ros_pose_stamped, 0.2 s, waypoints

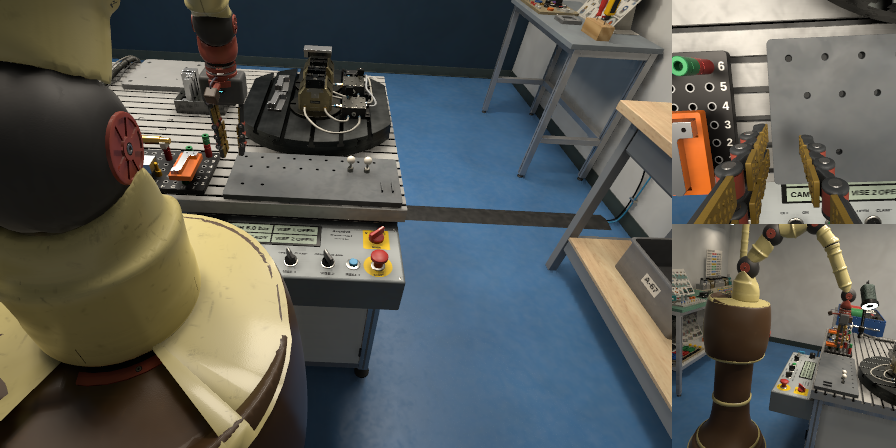R 605 -98 998, 1 1 -100, -23 -97 -1, 29. Base. Camera -251 -154 1505, 72 -18 -67, -21 -98 4
pose: {position: {x: 0.6053, y: -0.0979, z: 0.9977}, orientation: {x: -0.993, y: 0.114, z: -0.002, w: 0.005}}
gripper: {position: 0.0295}
base: {forward: 0.0000, left: 0.0000, turn_left: 0.000}

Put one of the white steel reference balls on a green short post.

pose: {position: {x: 0.5945, y: -0.1978, z: 0.9977}, orientation: {x: -0.993, y: 0.114, z: -0.001, w: -0.001}}
base: {forward: -0.0001, left: -0.0004, turn_left: 0.000}
